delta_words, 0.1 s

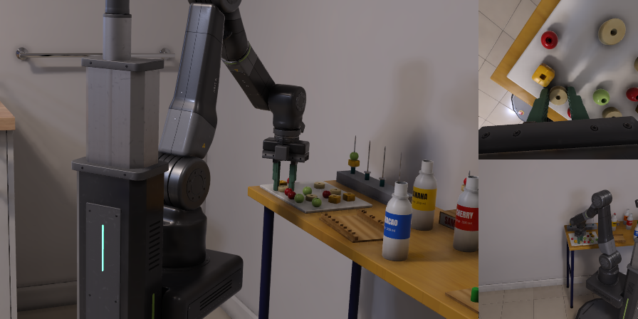R 136 512 1960, 0 100 -1, 94 0 -34, 28. Base. Camera 1352, 1 22 98, 100 -4 0

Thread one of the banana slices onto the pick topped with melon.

R up 3 tipaway 0 close 6 B500500500
